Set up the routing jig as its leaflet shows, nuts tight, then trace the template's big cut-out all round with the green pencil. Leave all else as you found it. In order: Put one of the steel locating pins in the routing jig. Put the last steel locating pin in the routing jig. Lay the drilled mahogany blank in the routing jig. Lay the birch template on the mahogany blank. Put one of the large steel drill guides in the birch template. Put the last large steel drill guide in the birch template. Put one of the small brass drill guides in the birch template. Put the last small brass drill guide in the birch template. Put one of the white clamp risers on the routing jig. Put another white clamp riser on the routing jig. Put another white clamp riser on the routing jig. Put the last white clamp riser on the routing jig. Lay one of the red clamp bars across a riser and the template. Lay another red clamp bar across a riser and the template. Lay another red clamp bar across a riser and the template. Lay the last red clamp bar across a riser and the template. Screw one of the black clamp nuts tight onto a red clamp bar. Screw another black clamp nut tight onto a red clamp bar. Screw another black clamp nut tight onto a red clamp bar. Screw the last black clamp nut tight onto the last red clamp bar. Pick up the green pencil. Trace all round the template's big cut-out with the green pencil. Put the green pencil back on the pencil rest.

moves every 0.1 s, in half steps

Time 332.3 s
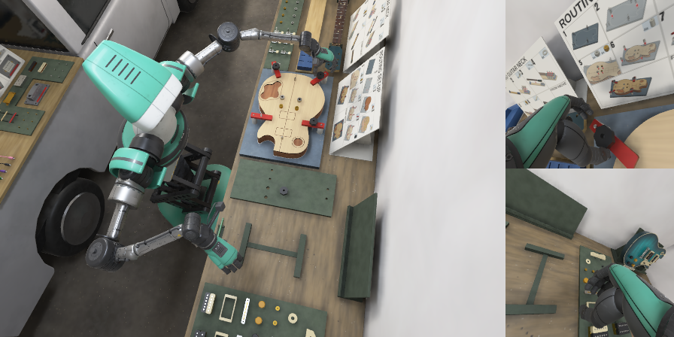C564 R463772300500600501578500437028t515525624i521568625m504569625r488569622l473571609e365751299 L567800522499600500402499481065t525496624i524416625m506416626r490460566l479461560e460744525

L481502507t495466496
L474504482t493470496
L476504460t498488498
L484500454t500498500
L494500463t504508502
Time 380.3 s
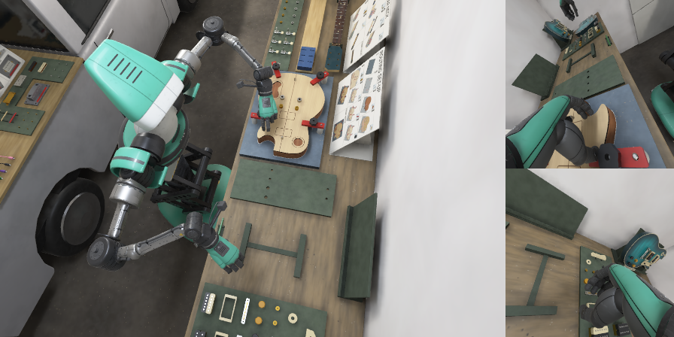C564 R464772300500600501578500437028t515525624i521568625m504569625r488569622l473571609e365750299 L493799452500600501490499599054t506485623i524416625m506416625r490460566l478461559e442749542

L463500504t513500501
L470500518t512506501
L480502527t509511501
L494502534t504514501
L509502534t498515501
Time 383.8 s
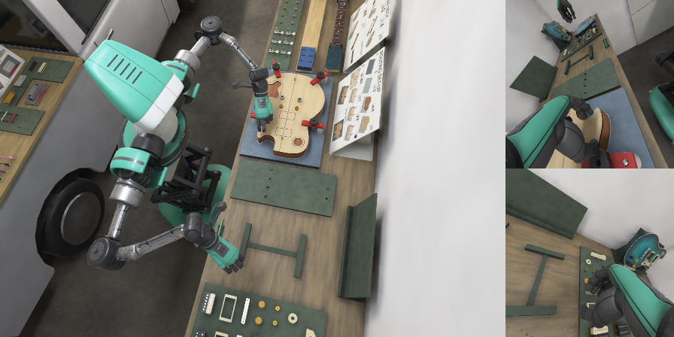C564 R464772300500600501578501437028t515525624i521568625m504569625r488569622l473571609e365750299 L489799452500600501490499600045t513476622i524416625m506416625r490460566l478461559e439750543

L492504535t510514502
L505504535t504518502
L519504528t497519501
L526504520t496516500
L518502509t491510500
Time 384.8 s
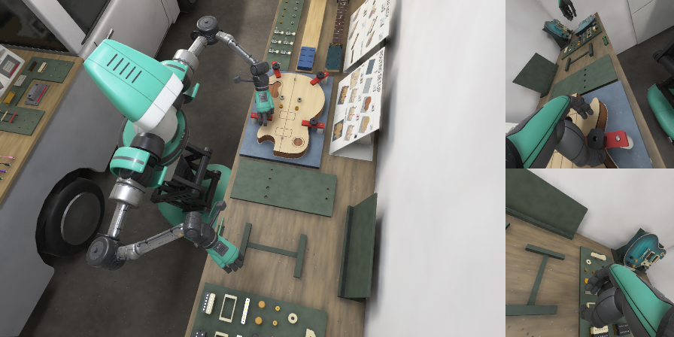C564 R464772301500600500578500438028t515525624i521568625m504569625r488569622l473571609e365750299 L491800460500600501489499599067t516497624i524416625m506416625r490460566l478461559e435751545

L505500497t498490500
L516500494t498490500
L524500490t498489500
L521500479t498488500
L515498471t500488500
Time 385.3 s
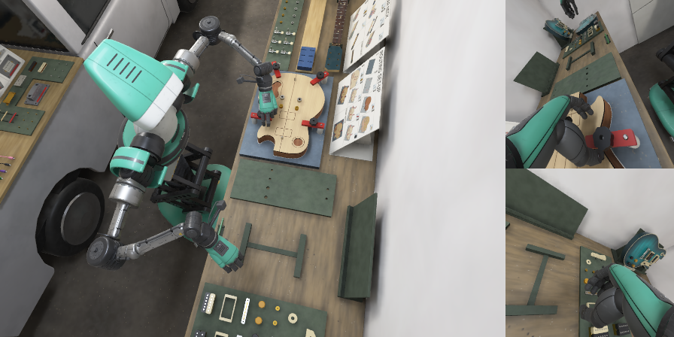C564 R464772301500600500578500438028t515525624i521568625m504569625r488569622l473571609e365750299 L494800459500600501489499599064t513494624i524416625m506416625r490460566l478461559e439750544

L501498467t502488500
L488500469t504490500
L476500476t506493500
L469498485t508497500
L468500497t509502501
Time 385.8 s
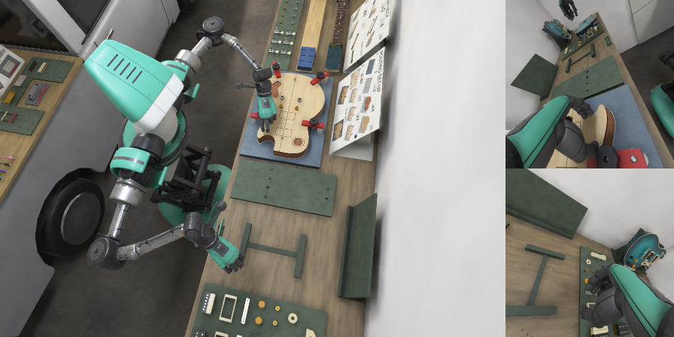C564 R464772300500600501578500437028t515525624i521568625m504569625r488569622l473571609e365750299 L492800451500600501490499599048t511479623i524416625m506416625r490460566l478461559e442749542

L470500510t509507501
L475502522t507511501
L483502530t504515501
L497502532t499515501
L512504531t494511500
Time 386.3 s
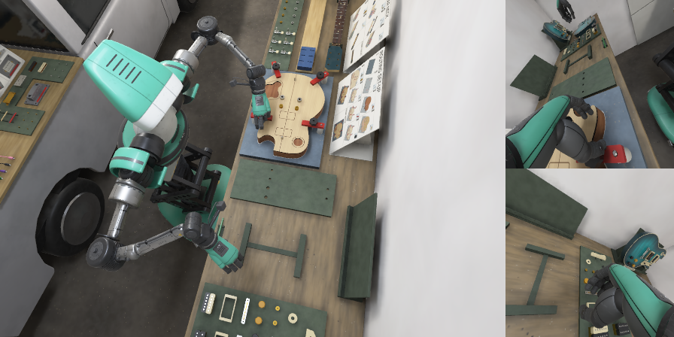C564 R463772300500600501578500438028t515525624i521568625m504569625r488569622l473571609e365750299 L487800455500600501489499599053t523484624i524416625m506416625r490460566l478461559e435751545

L522504525t492505500
L527502514t492500500
L531500501
L531500488
L523500479e527490487
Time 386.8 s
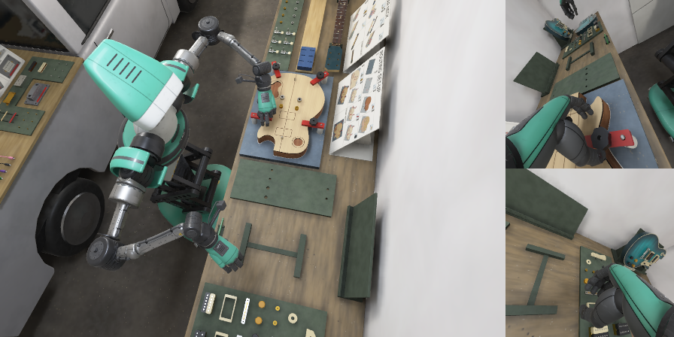C564 R464772301500600500578500438028t515525624i521568625m504569625r488569622l473571609e365750299 L494800459500600501489499599065t515496624i524416625m506416625r490460566l478461559e438751544

L512500472t500495500e522490488
L498498470e517492490
L485500471e510496495
L478500477e502500499
L470500487e492502506
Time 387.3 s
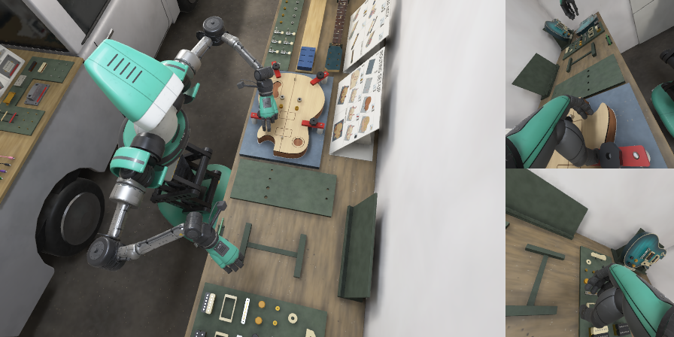C564 R464772301500600500578500437028t515525624i521568625m504569625r488569622l473571609e365750299 L495800453500600501490499599061t508492624i524416625m506416625r490460566l478461559e442749541

L465500500t508500501e482502512
L463502512t510503501
L471500523t510508501
L482502532t506512501
L498502535t500514501
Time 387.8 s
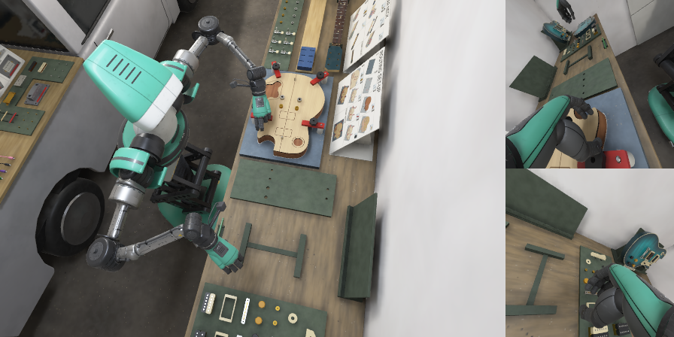C564 R463772300500600501578500437028t515525624i521568625m504569625r488569622l473571609e365750299 L487800454500600501490499599050t520480624i524416625m506416625r490460566l478461559e436750545

L513502533
L524504524t493506500
L530504513
L531502501
L530500490t494496500
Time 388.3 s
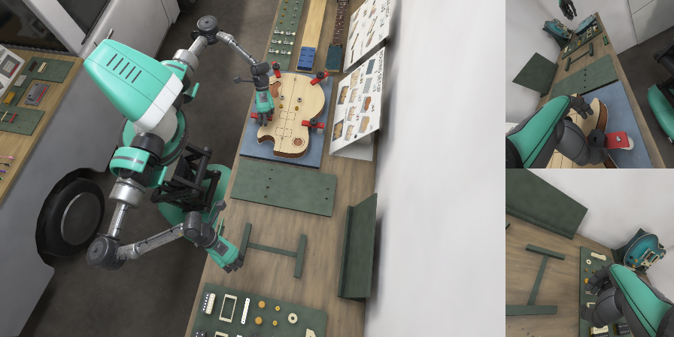C564 R464772301500600500578500438028t515525624i521568625m504569625r488569622l473571609e365750300 L492800460500600501489499599065t518496624i524416625m506416625r490460566l478461559e436750545

L523500478
L521500479t497492500
L520500497
L515498519
L494498536
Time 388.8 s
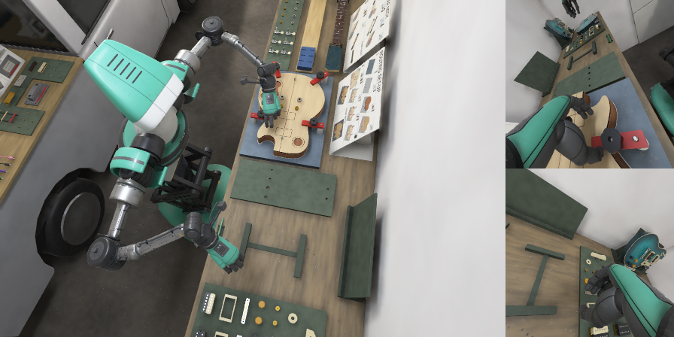C564 R464772300500600501578500437028t515525624i521568625m504569625r488569622l473571609e365750299 L498800457500600501489499599060t514491624i524416625m506416625r490460566l478461559e441749542

L471502542t501500500
L460502532
L464500517
L481500507500500500500
hold
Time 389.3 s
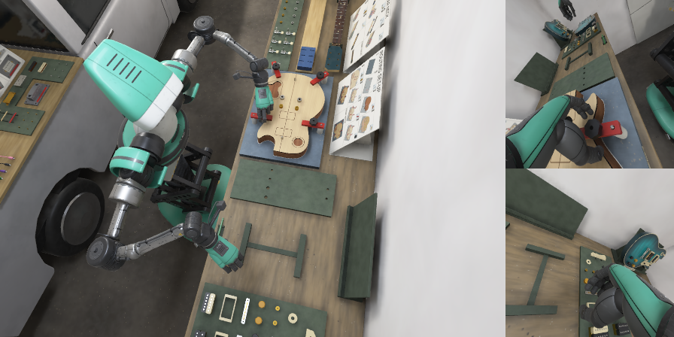C564 R464772301500600500578500437028t515525624i521568625m504569625r488569622l473571609e365750299 L490800465500600501489499599060t515491624i524416625m506416625r490460566l478461559e431752547

hold
hold
L498500499t500496500i499504500m501504500
L496502501t500490500i499510500m501509500
Lt500488500i500512500m500511500
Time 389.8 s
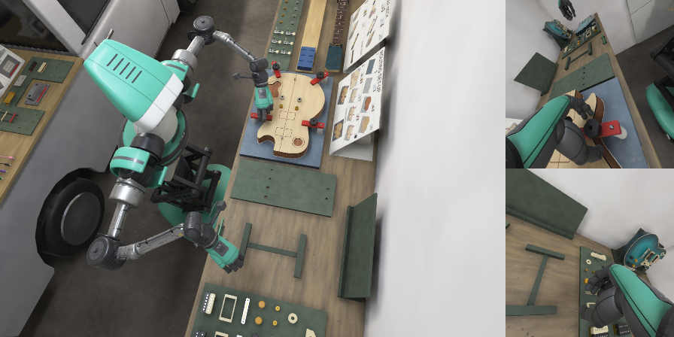C564 R464772301500600500578500438028t515525624i521568625m504569625r488569622l473571609e365750299 L490801465500600501489499599053t515487624i524420625m506419625r490460566l478461559e430752547

Lt500489500i500512500m500512500
Lt500490500i500512500m500511500
Lt500491500i500506500m500510500
Lt500493500i499507500m500505500
Lt500496500m500505500
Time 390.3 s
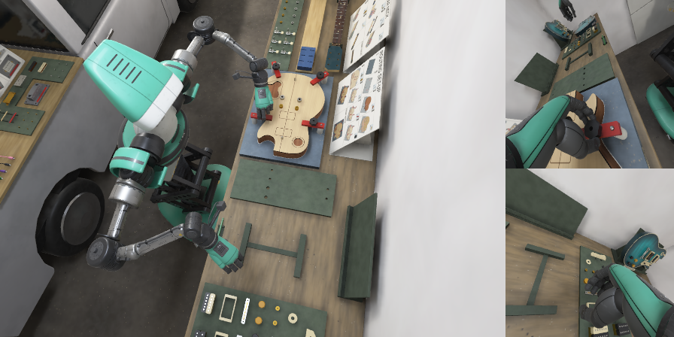C564 R464772300500600501578500437028t515525624i521568625m504569625r488569622l473571609e365750299 L490800465500600500489500599028t514475625i525431626m506432626r490460566l478461559e430752547

Lt501495500m500501500
Lt502485496i498510497m500509497r500500498l501500499
Lt504471490i497517495m500515494r500500497l501500497
Lt504469488i497518494m500517493
Lt504472490i497515495m500515494r500500497
Lt504475491i497514495m500513495r500500497l501499498
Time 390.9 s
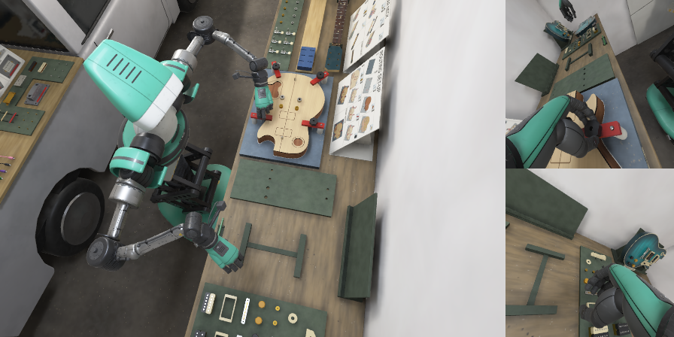C564 R464772300500600501578500438028t515525624i521568625m504569625r488569622l473571609e365750299 L490800465500600500489500599022t513471624i525435626m505434625r490460563l479461557e430752548

Lt504477492i497513496m501513496r500500497l501499498
L501508502t504478493i497512496m501512496r500500497l501499498
Lt503479494i497511497r500500497l500500498
L499508502502502501500t503480494m500511497l500500498
L499508502502516501500t503481494i497511497m500510497r499499497l500500498
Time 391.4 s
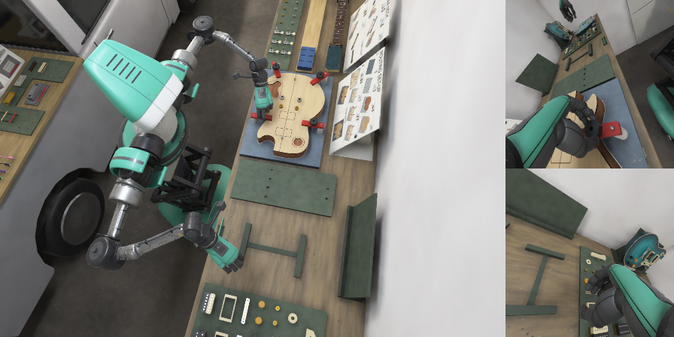C564 R464772300500600501578500438028t515525624i521568625m504569625r488569622l473571609e365750299 L490800465501600500489500599023t514472624i525435625m506434625r491460559l479460554e430752547

L501508502501530502500i497510497l500499498
L501508502501536502500t502482495
L499508502502538501500r500499499l500499499
L499510502502538501500t501479494i497513496m501512496r500498499l500499499
L500510500501538502500t501478493
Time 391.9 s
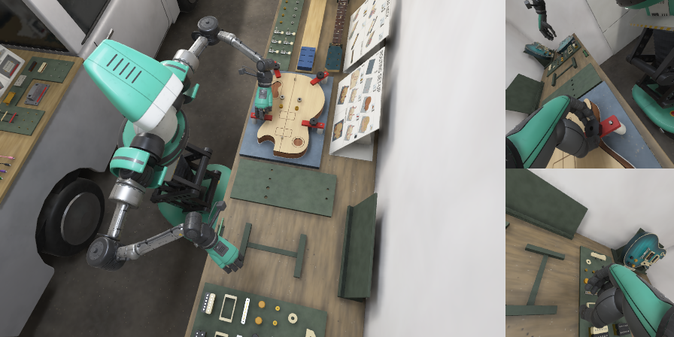C564 R464772300500600501578500437028t515525624i521568625m504569625r488569622l473571609e365750299 L490800465501600500521500598023t516472624i525434626m505434625r490458556l477459552e437751544

L499510502501538502500t501478493e535490481
L499508502502538501500t501479493e530488482
L499506502502538501500t500480494l501500500e531490480
L499504502502536501500i498512497m501509497
L499504504500524500500t498481494
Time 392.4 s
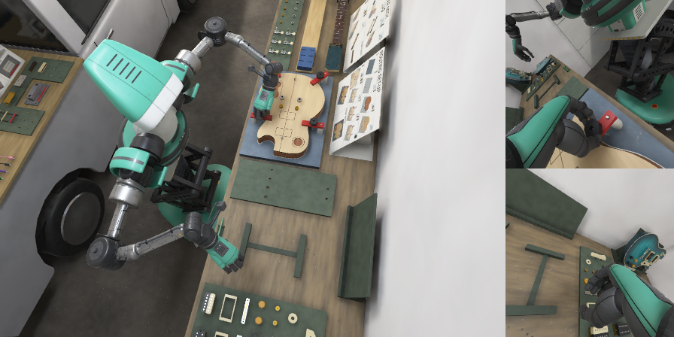C564 R464772300500600501578500437028t515525624i521568625m504569625r488569622l473571609e365750299 L490800464501600500552499585022t520472625i524434626m505436625r490457556l477458551e445748539

hold
Lt497482495i498512497m501508497
L499504504t497483495i498511497
L499504504501504502500t497484495m501507497
L499504504501516502500
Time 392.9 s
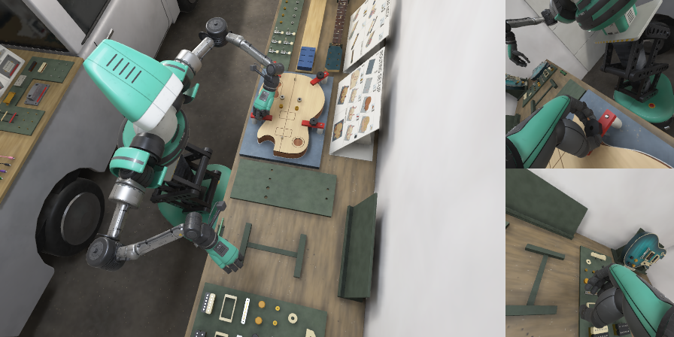C564 R464772300500600501578500437028t515525624i521568625m504569625r488569622l473571609e365750299 L490800464500600500556500583023t519472625i524433626m505435625r490457556l477458551e446748539

L499504504500530500500
L499504504500538500500t497482495m500508497
L499504504502538501500t497480494i498513497m500510497
L499506504502538501500t496478493i498514496m501510496
L499506504500540500500
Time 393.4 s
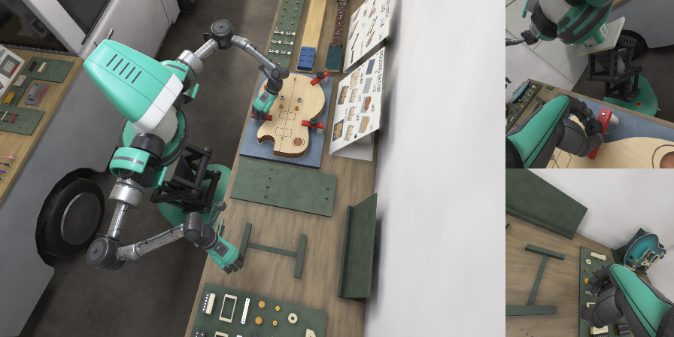C564 R464772300500600501578500437028t515525624i521568625m504569625r488569622l473571609e365750299 L490800464501600500576499565023t522472624i524432626m504436625r490457556l477458551e453748533

L498506506500540500500t495480494e523494478
L496506505500540500500t494481494
L498504508501540502500t493479493
L495506509501536502500t496478493i499517496m500509496
L495504511499524502500m500507497
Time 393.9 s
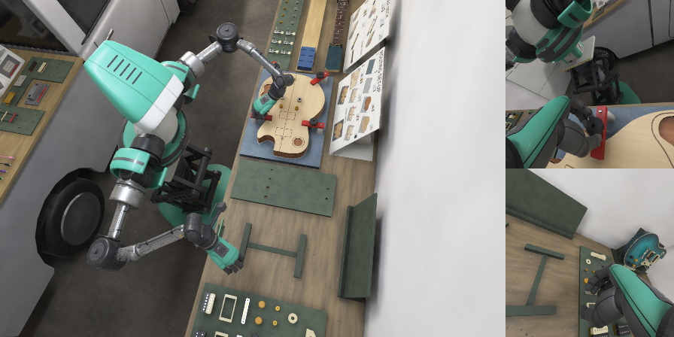C564 R464772300500600501578501437028t515525624i521568625m504569625r488569622l473571609e365750299 L491801463501600500595499532021t521471624i523431626m505439624r490457556l477458551e459746527

Li499517496
Lt496480494i499516496m501504498
L499500504500500500500t496482494i499515496m501503498
hold
Lt495482495
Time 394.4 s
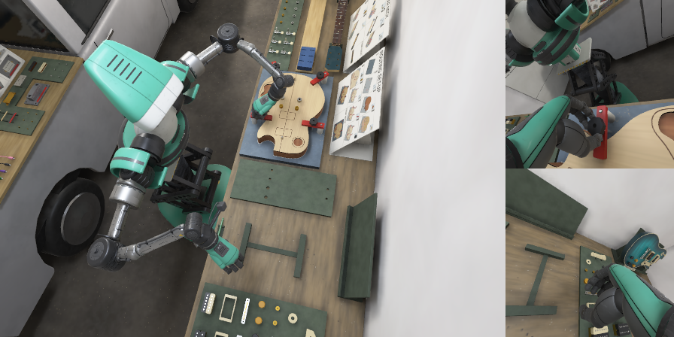C564 R464772300500600501578500438028t515525624i521568625m504569625r488569622l473571609e365750299 L491800462502600500595499530021t522472624i524431626m505441623r490457556l477458551e459746526

hold
Lt496481495
Lt501484496i498513497m501502500
Lt503487496
L501500504500500500500t503488497i498512497
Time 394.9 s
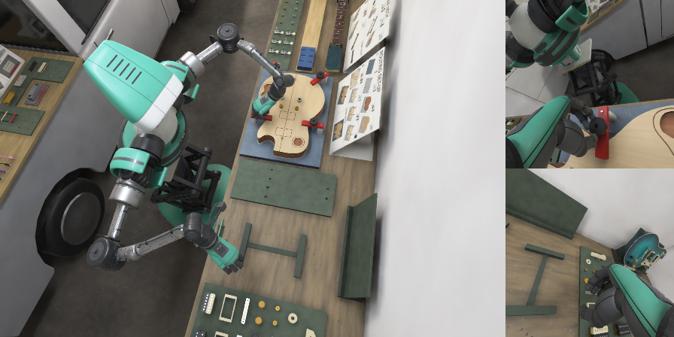C564 R464772300500600501578500438028t515525624i521568625m504569625r488569622l473571609e365750299 L491799462501600499596499529016t512468623i525432626m506442623r490457556l477458551e459746526

hold
hold
hold
Lt505494499
hold
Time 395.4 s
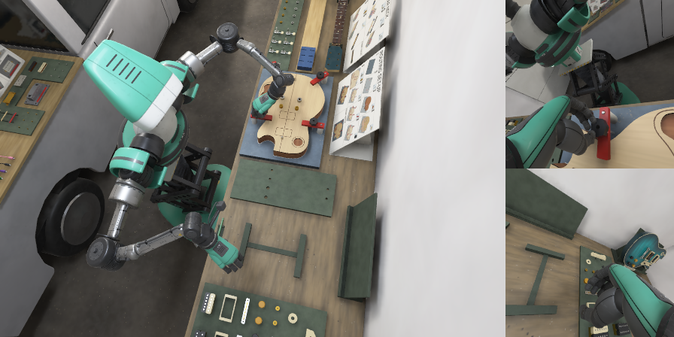C564 R463772300500600501578500438028t515525624i521568625m504569625r488569622l473571609e365750299 L491798462501600499596499529007t511461622i524437625m506443623r490457556l477458551e459746526

Lt505496499m501500500
Lt504507501i500498500m500492501r500501504l501501503
Lt504520502i500487500m500481502r500503507l501501505
Lt504524502i500483500m500479502r500503507l502502507
Lt502520501i500485500m500484501r500501506l501502506
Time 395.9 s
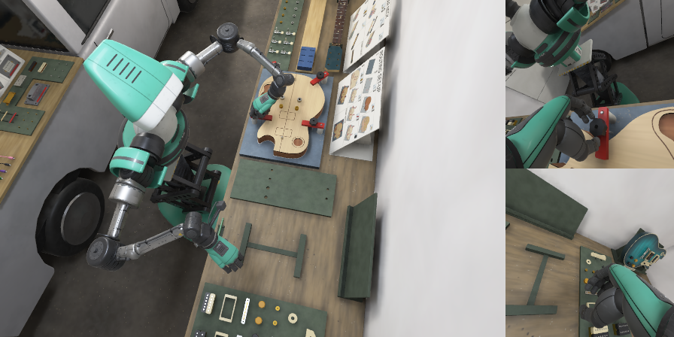C564 R464772301500600500578500438028t515525624i521568625m504569625r488569622l473571609e365750299 L491798462501600499596499529034t514476624i524427625m506427625r490460562l478460556e459746526

Lr500500504l501501504
Lt500504500i500498500r500500502
L498498499r500500501
hold
hold
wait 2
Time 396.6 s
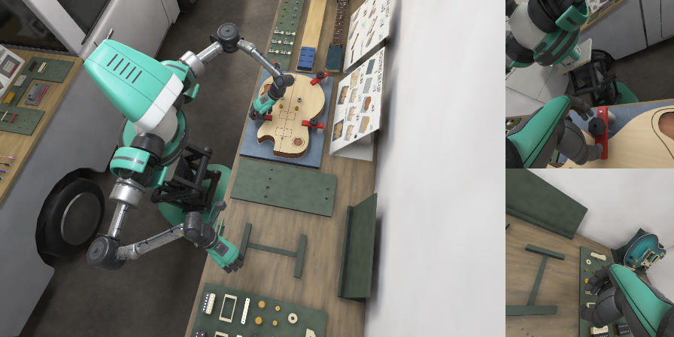C564 R464772301500600500578500438028t515525624i521568625m504569625r488569622l473571609e365750299 L491799462501600499596499529052t515487624i524420625m506420625r490460566l479461560e459746526

L499502502500496500500
L498506508500488500500
L497508510499478502500
L497506510501472502500
L498504506500468500500
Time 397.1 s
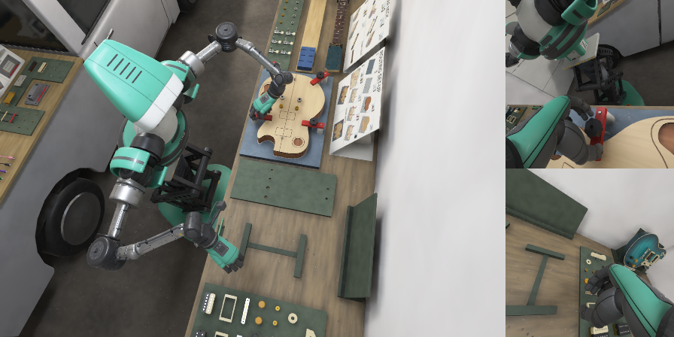C564 R464772301500600500578500438028t515525624i521568625m504569625r488569622l473571609e365750299 L491801464500600500590500543052t515487624i524420625m506420625r490460566l479461560e457747529

L499502504500468500500
L499502504499468502500
L499502504499468502500
L498502506500468500500
L498502506500468500500
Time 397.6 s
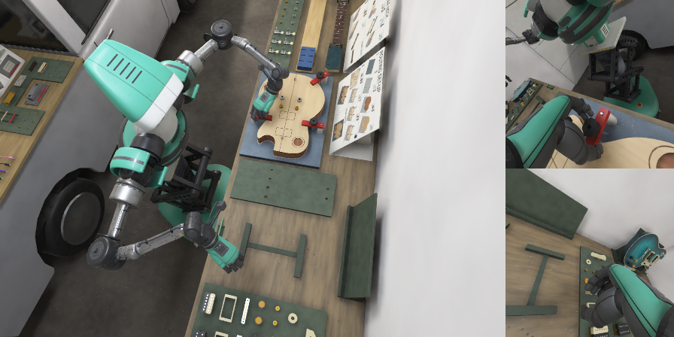C564 R464772301500600501578500438028t515525624i521568625m504569625r488569622l473571609e365750299 L490802465500600500573500568052t515487624i524420625m506420625r490460566l479461560e451749535

L498502506500470500500
L499502504500476500500
L499502504500484500500
hold
L500500500500498500500
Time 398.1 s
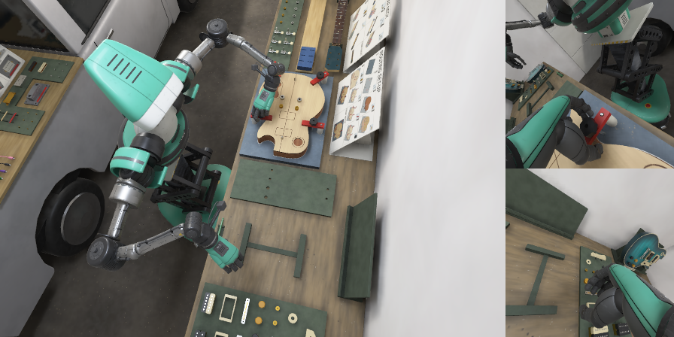C564 R464772301500600500578500438028t515525624i521568625m504569625r488569622l473571609e365750299 L490802466500600500559500581052t515487624i524420625m506420625r490460566l479461560e446750539

hold
hold
L499496496t500495500i500505500m500505500
L499492489t500489500i500511500m500511500
Lt500488500i500512500m500512500e506490495
Lt500489500i500511500m500512500
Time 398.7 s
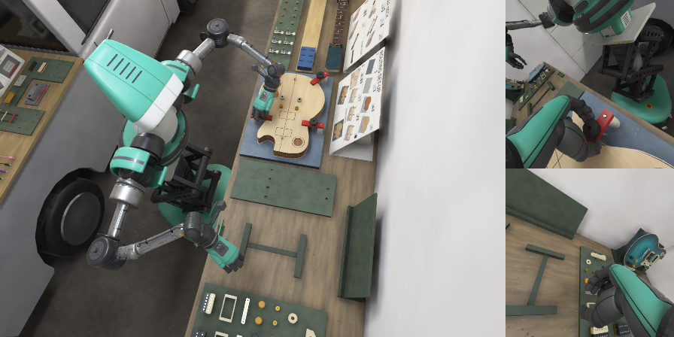C564 R464772301500600500578500438028t515525624i521568625m504569625r488569622l473571609e365750299 L490801465499600500559500581035t515478624i524429625m506428625r490460566l479461560e447749538

Lt500491500i500504500m500505500
Lt500497500i499505500m500506500
Lt501495500i499505500
Lt501494498i499505499m501505498
Lt502482495i498510497m500510496r500500498l500500498
Lt503471490i497515495m500515494r500500497l501500497
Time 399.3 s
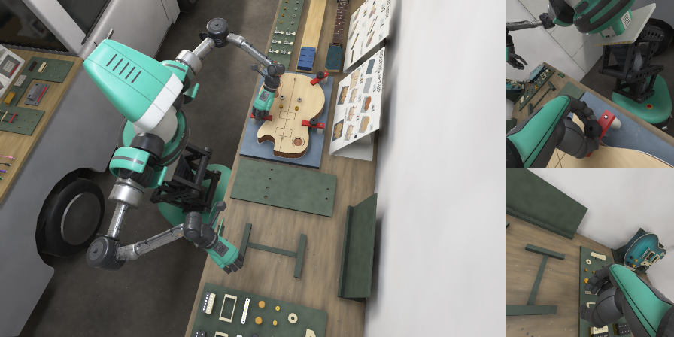C564 R464772300500600501578500438028t515525624i521568625m504569625r488569622l473571609e365750299 L490800464500600500559500581026t514474625i525433626m506434625r490460566l479461560e447748538

Lt504470490i497515496
Lm500515494r500500497l501499497
Lr500500497
L500504500500502500500t504474490m500514494l500500498
L500504500500512500500t504475491i497512496m501513495r500500497l500500498
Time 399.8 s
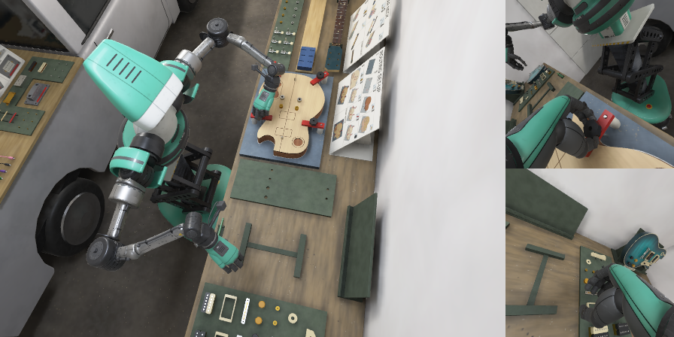C564 R464772301500600500578500438028t515525624i521568625m504569625r488569622l473571609e365750299 L490801465499600500560500580022t514472624i525435625m505435625r491460561l479460555e447748538

L502504501500526500500t503478493i498511497m501512496r500500497l500500498
L502502501500534500500t503479494i498510497l501499498
L500502500500536500500t502480494m500512496r499499498l501499498
L501504502500536500500t500481494m500511496l500499498
L501504502502536501500t499482495i498510498m501509497
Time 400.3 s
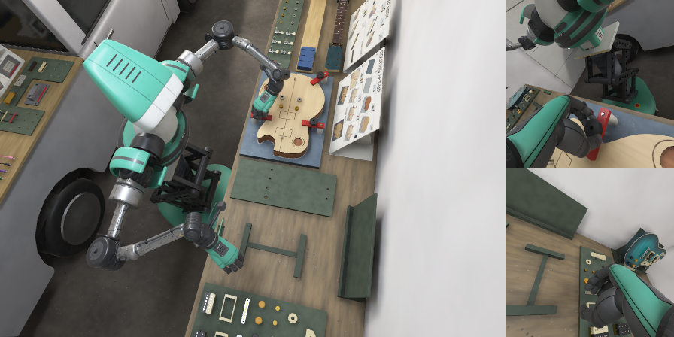C564 R464772300500600501578500437028t515525624i521568625m504569625r488569622l473571609e365750299 L490801464500600500582501558022t520472624i524433626m505436625r490460558l478459552e453748533

L501504504502528501500r500499499l500499499
L500504506500518500500t496481494i498512497r500499499
L498504506500514500500t495482495
L498506508500514500500t494483495r499499499
L499500504500498500500i499512497r499499499
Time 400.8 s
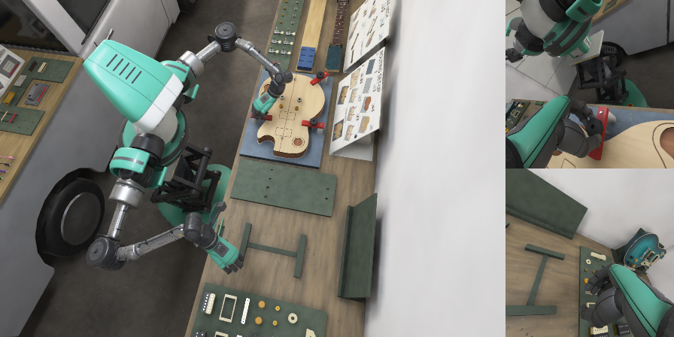C564 R464772300500600501578500437028t515525624i521568625m504569625r488569622l473571609e365750299 L491800463500600500589500545022t518471624i524431626m506437626r490458556l477458551e456748530

Lr500498499
hold
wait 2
Lt501483496i497513497
Lt501483495i497514497m500508496
L499500504500500500500
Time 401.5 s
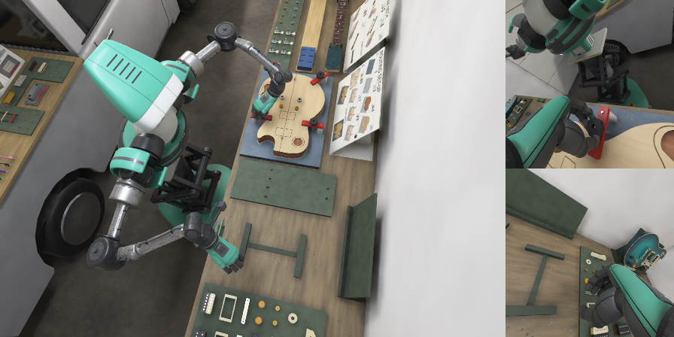C564 R464772300500600501578500438028t515525624i521568625m504569625r488569622l473571609e365750299 L491800463501600500587499549022t515471624i524431626m505437626r490457556l478458551e456748530

hold
Lt501483495
hold
hold
hold
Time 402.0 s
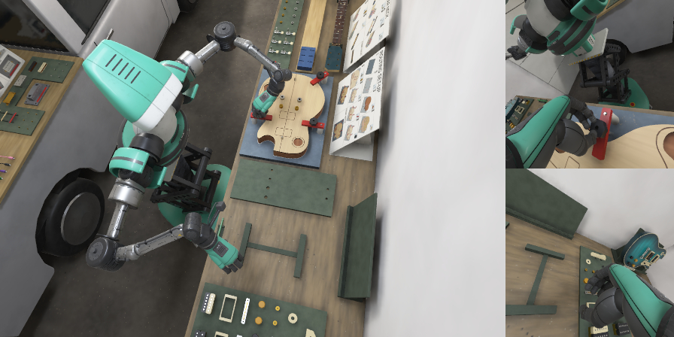C564 R463772300500600501578500438028t515525624i521568625m504569625r488569622l473571609e365750299 L491798463501600500587499549004t515459621i523437625m505443622r490457556l478458551e456747530

hold
hold
Lt501499500
Lt499509503i500499500m501492503r499501503l501501502
Lt498524505i501487501m501481504r500503506l501502505
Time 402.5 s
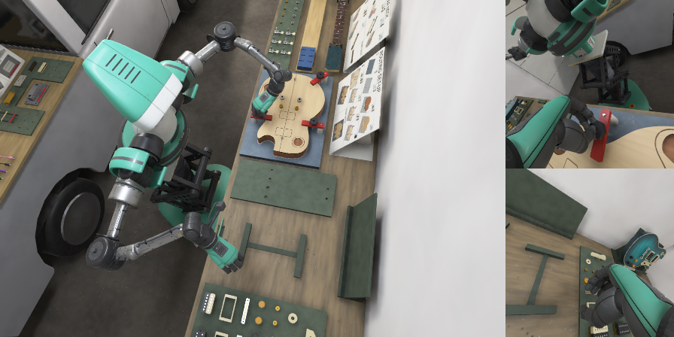C564 R463772300500600501578500438028t515525624i521568625m504569625r488569622l473571609e365750299 L490798463500600500587500549000t517455619i523438625m506445621r490457556l478458552e456748530

L505516504t498533505i501482501m501473504r500501507
Lt499530504i500482500m500480503r500501506l501501505
Lt500520501m500485501r500501505l501501504
Lt500507500m500495500
Lt500501500i500499500
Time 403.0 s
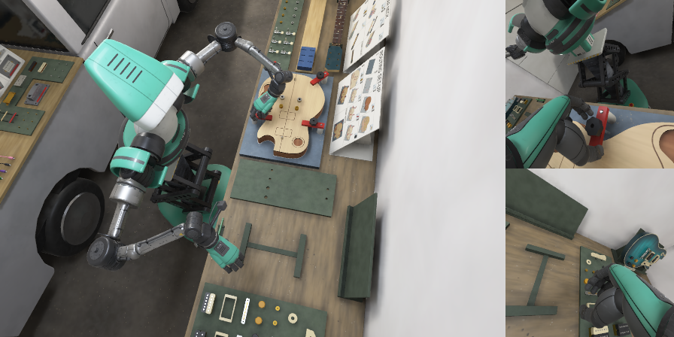C564 R464772301500600500578500438028t515525624i521568625m504569625r488569622l473571609e365750299 L491800464501600500587499549057t515490624i523418625m506417625r490460566l479461559e456748530

hold
hold
hold
hold
L500492500
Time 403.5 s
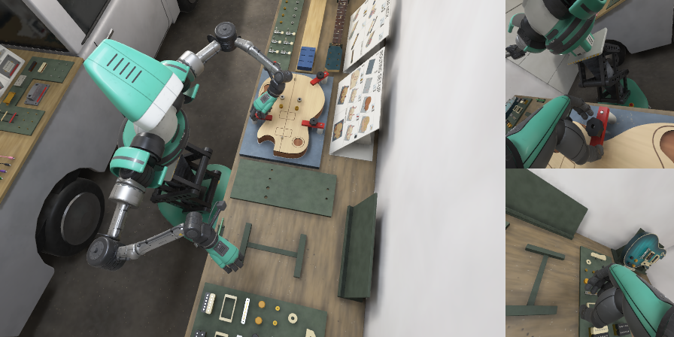C564 R464772301500600500578500438028t515525624i521568625m504569625r488569622l473571609e365750299 L491800464501600500587499549056t515489624i524418625m506417625r490460566l479461559e456748530

L497466495499496502500
L493446488499490502500
L492452469500478500500
L491468452500468500500
L491484445500464500500
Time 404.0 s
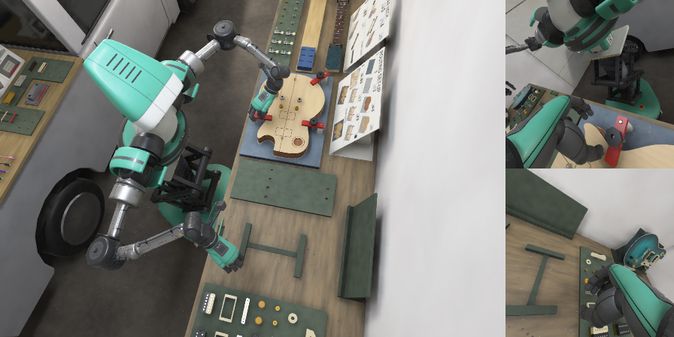C564 R464772301500600500578500437028t515525624i521568625m504569625r488569622l473571609e365750299 L490790457500600500579500562056t515489624i524418625m506417625r490460566l479461559e456746530

L489494445498464499500e501492498
L489498445498462499500e501494498
L491500445498462499500e501492498
L491502445498462499500
L491500445498464499500
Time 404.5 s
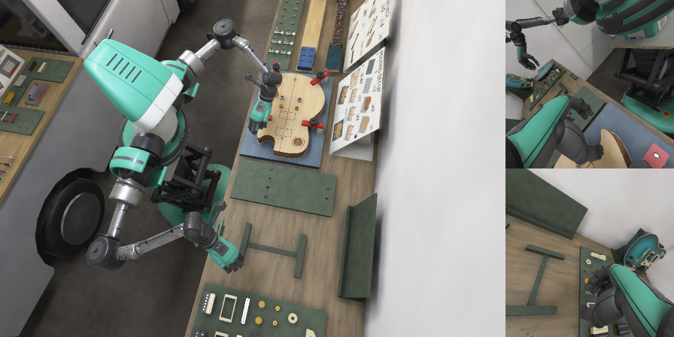C564 R464772301500600500578500438028t515525624i521568625m504569625r488569622l473571609e365750299 L487789442500600500553500585056t515489624i524418625m506417625r490460566l479461559e456744529

L491500445498464499500
L491498443498462499500
L491498443498462499500
L489500445500462500500
L491502445500462500500e511480484
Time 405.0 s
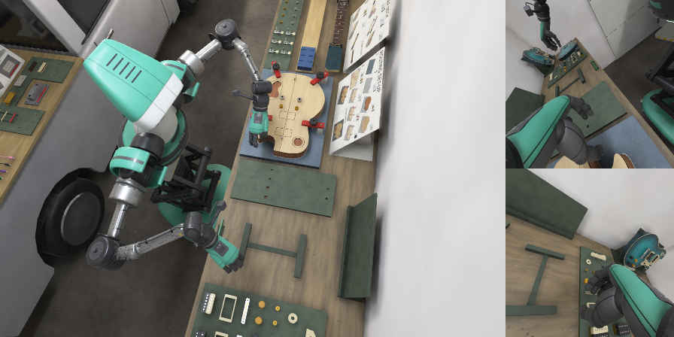C564 R464772301500600500578500438028t515525624i521568625m504569625r488569622l473571609e365750299 L484789425500600500516500599056t515489624i524418625m506417625r490460566l479461559e459742526

L491502445498464499500e512474479
L490500447499464498500
L488498447499462498500
L489498445498462499500
L489498443500462500500
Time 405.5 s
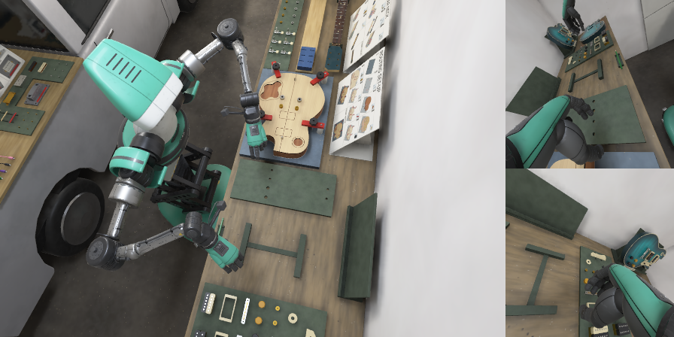C564 R464772301500600500578500437028t515525624i521568625m504569625r488569622l473571609e365750300 L482789410500600500481500598056t515489624i524418625m506417625r490460566l479461559e463734518

L489500443501462498500
L491502445499462498500e515460442
L491500445498464499500e513462439
L489500445500464500500e514466431
L491498445500462500500e511468426
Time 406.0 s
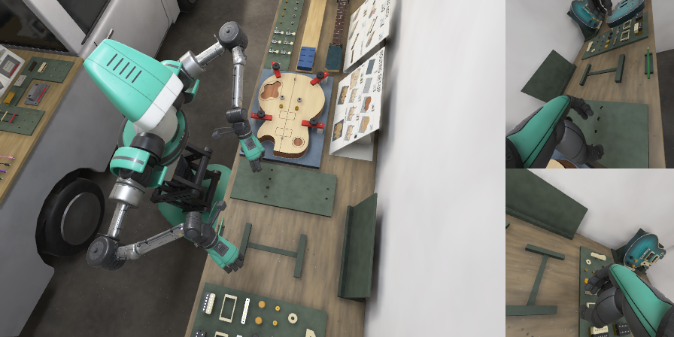C564 R464772301500600500578500437028t515525624i521568625m504569625r488569622l473571609e365750299 L479789395500600500449500586056t515489624i524418625m506417625r490460566l479461559e467724502

L491500445498462499500
L491498445498462499500
L491498445500462500500
L489500445500462500500
L489500445500462500500e491484414
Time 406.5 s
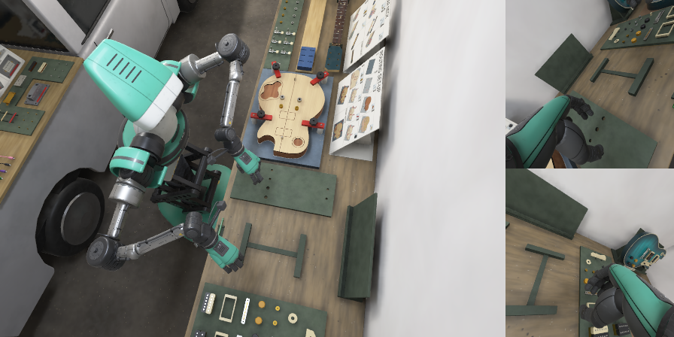C564 R464772301500600500578500437028t515525624i521568625m504569625r488569622l473571609e365750299 L476789380500600500422500562056t515489624i524418625m506417625r490460566l479461559e469719480

L488500447501464498500e485484415
L488500447499464498500
L489500445498462499500
L490500447500464500500
L492500456500470500500e485516435
